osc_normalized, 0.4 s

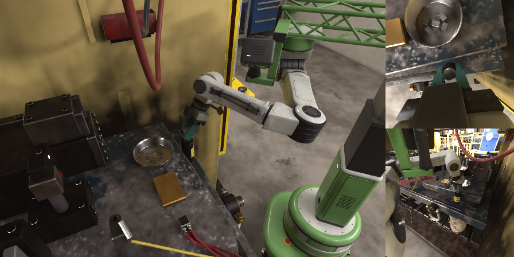R 643 359 201, 32 32 -89, 71 -71 0, 29. Camera 348 1029 859, 28 -70 -65, -93 -36 -1

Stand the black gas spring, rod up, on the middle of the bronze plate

[-0.084, 0.030, 0.075, 0.000, 0.000, 0.000, 1.00]
